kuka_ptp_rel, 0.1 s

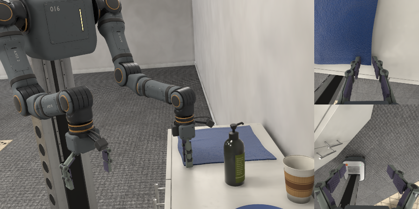R joints 22 0 83 0 -105 0, 531 -217 115, 0 0 -100, 0 -100 0, 106. L joints 23 -7 64 -7 -88 58, 534 165 21, 0 2 -100, 81 -58 -1, 34. Torso joints 831. Camera 1273 -592 565, -72 62 -30, 67 74 -8

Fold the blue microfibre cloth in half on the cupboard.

R: PTP_REL {A1 -0.03, A2 0.01, A3 0.06, A4 0.01, A5 -0.02, A6 0.00}
L: PTP_REL {A1 -0.28, A2 0.01, A3 0.60, A4 -0.01, A5 -0.40, A6 -0.05}
L: GRIP(24.0)
